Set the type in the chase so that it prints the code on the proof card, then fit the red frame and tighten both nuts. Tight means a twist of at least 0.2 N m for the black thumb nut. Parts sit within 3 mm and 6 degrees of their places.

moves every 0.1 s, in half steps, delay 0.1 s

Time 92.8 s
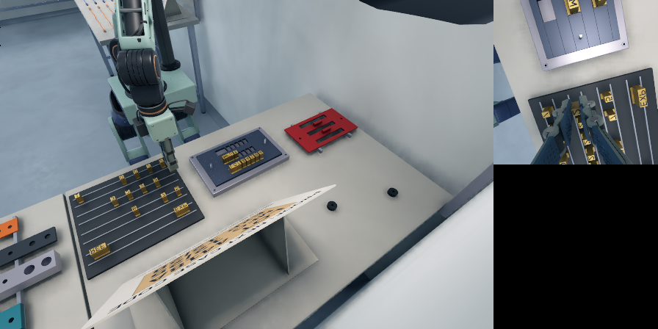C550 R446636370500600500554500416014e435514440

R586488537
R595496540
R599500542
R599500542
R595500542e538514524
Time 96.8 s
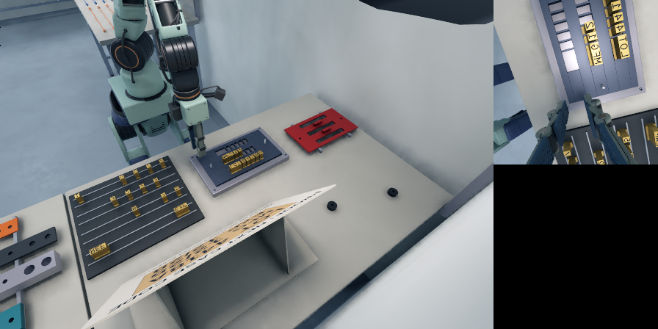C550 R463637386501600500554500416029e433512448

R401502484
R415504487
R429508488
R453512491e508502494
R472516494
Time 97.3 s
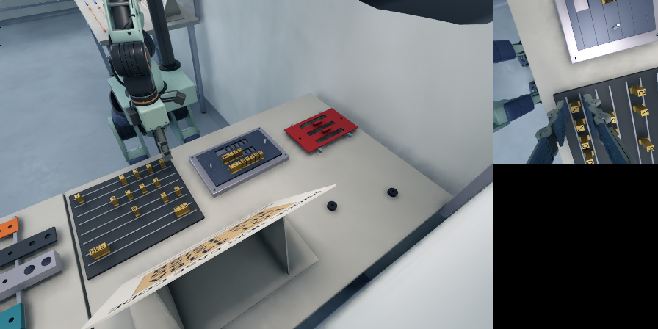C550 R438638382501600500554500416029e422510446

R488512499
hold
hold
hold
R502514500
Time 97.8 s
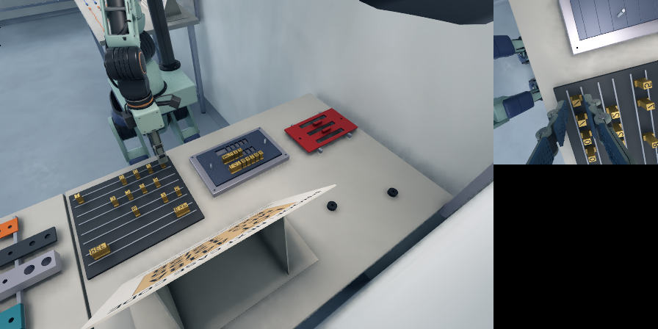C550 R434641382500600500554500416029e424510445

R504526502
R504528500
R500524500
R498516500
R500508502
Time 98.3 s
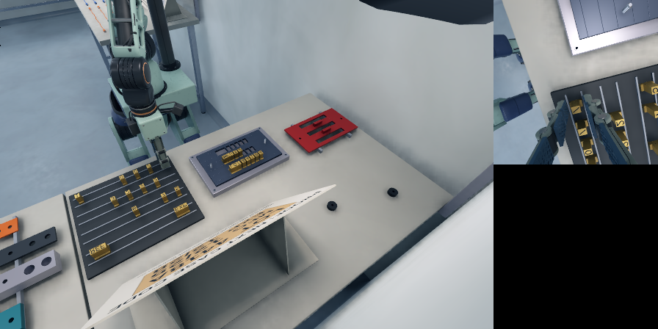C550 R435647382500600500554500416029e430512442

hold
hold
R502500498500500500483
hold
R500500500
